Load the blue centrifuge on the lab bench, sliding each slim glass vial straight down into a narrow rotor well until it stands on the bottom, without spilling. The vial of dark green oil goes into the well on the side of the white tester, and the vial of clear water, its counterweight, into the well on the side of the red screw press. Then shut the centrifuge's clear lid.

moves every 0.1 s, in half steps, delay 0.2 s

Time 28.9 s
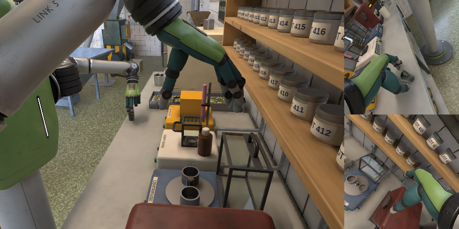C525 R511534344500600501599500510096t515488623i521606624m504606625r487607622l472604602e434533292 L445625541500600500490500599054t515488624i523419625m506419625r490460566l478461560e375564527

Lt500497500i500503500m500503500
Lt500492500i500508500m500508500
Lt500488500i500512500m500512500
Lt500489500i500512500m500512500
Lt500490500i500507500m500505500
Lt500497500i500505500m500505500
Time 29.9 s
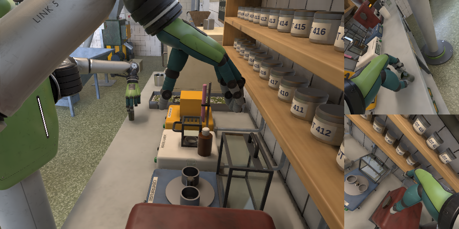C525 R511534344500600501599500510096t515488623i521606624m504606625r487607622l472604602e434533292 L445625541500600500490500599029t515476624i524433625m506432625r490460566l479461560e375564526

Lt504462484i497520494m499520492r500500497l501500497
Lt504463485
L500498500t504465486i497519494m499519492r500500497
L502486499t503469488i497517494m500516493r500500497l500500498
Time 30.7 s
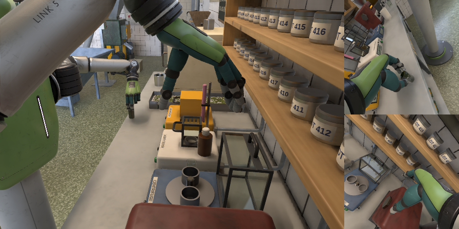C525 R511534344500600501599500510096t515488623i521606624m504606625r487607622l472604602e434533292 L445621541500600500490500599026t515474624i524434626m505433625r490461559l479461553e375563526

L508402483t501484496i499508498m500508497r500499499l500499499
L518408462r500499499
L529424438499498503500t502477493i498511497m500511496l500499499
L539452417t502473491i498513496m500513495r499498499l500499499
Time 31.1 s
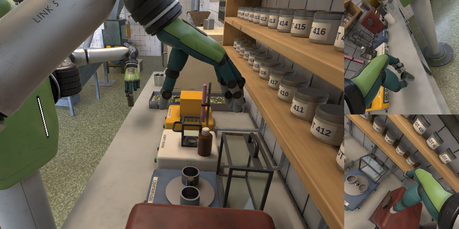C525 R511534344500600501599500510096t515488623i521606624m504606625r487607622l472604602e434533292 L447599536501600500490500599027t515475624i524434625m506433625r490459557l478459552e374555526

L543476409500498500500t503472491i498514496m500514495
L546486405499496498500t503471490i498515495m500515494
L546488403t503471490
L547488400498496501500t503472490r500499500
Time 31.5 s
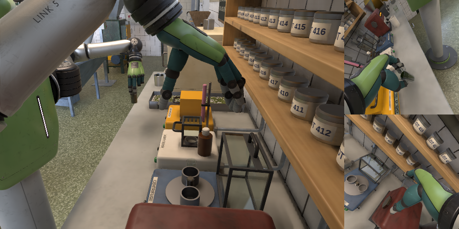C525 R511534344500600501599500510096t515488623i521606624m504606625r487607622l472604602e434533292 L455592520500600501488499599026t515475624i525434625m506433625r490458556l478458551e376553527

L546490403t503473491i497514496m500514495
L548490402499498498500
L549490403499496498500t503475492i497513496m500513495
L547490404t502476493i498512496
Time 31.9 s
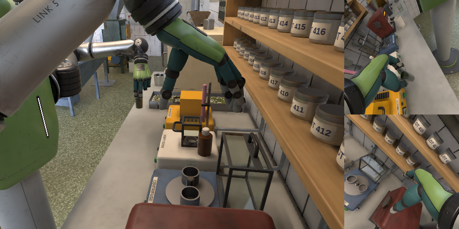C525 R511534344500600501599500510096t515488623i521606624m504606625r487607622l472604602e434533292 L465590498499600501486499599026t515475624i525434625m506433625r490457556l478458551e382551529

L547490404499498498500t502477493m499512495
L546488403499498498500t502478494i498511497
L546490403500496500500
L549490403m500511496
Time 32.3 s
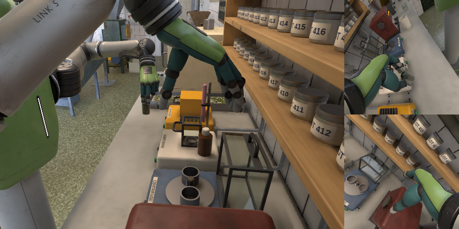C525 R511534344500600501599500510096t515488623i521606624m504606625r487607622l472604602e434533292 L475588477499600500484499599026t515475624i525434625m506433625r490457556l478458551e396550532

L547492404499496498500
L550494401499490498500
L547496404499484498500
L547498404499480498500
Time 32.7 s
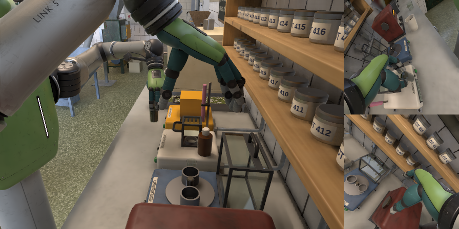C525 R511534344500600501599500510096t515488623i521606624m504606625r487607622l472604602e434533292 L487586453499600500480499598026t515475624i524434625m506433625r490457556l478458551e424550532

L549500403501478497500
L551502402501476497500
L549502403499474498500
L549502403499474498500e607522437
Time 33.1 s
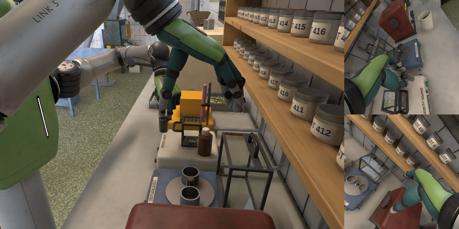C525 R511534344500600501599500510096t515488623i521606624m504606625r487607622l472604602e434533292 L497586431500600500465499594026t515475624i524434625m506433625r490457556l478458551e447556524

L549502403501474497500e601516429
L550502405501472497500e596514420
L547506412499474498500e583512422
L538516427499480498500
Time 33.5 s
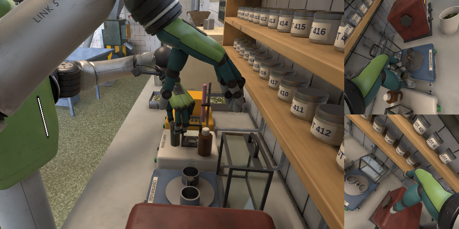C525 R511534344500600501599500510096t515488623i521606624m504606625r487607622l472604602e434533292 L506586412500600500450500586026t515475624i524434625m506433625r490457556l478458551e464559513

L529528445502488499500
L518530469502494499500
L509526485
L504516495
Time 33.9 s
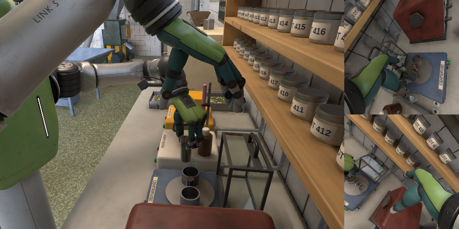C525 R511534344500600501599500510096t515488623i521606624m504606625r487607622l472604602e434533292 L513591398499600500439499579026t516475624i524434625m506433625r490457556l478458551e478562499

hold
hold
hold
hold
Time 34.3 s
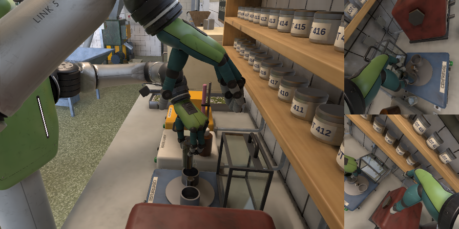C525 R511534344500600501599500510096t515488623i521606624m504606625r487607622l472604602e434533292 L514594397500600500439500579026t516475624i524434625m506433625r490457556l478458551e479564497

L504502499
L508506497
L509506496
L508506497
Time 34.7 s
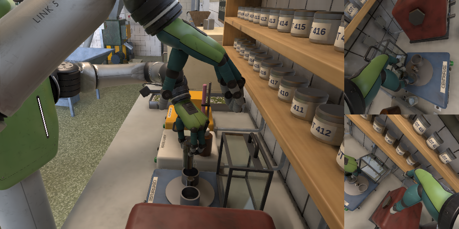C525 R511534344500600501599500510096t515488623i521606624m504606625r487607622l472604602e434533292 L514594397500600500439500579026t516475624i524434625m506433625r490457556l478458551e479564497

L505508497
L503510498
L502510499
L502510499
